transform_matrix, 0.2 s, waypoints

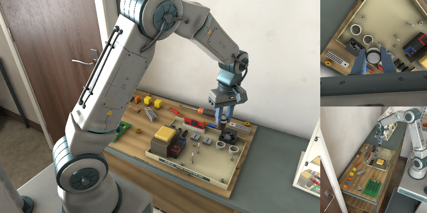R 514 -190 170, -2 0 -100, -77 64 2, 26. Base. Camera -158 -390 702, 67 47 -57, 56 -83 -2
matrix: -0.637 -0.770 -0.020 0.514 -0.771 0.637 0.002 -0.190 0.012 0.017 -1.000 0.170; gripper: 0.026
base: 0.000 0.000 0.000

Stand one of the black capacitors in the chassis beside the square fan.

matrix: -0.972 -0.232 -0.026 0.539 -0.232 0.973 -0.004 -0.240 0.027 0.002 -1.000 0.108; gripper: 0.000
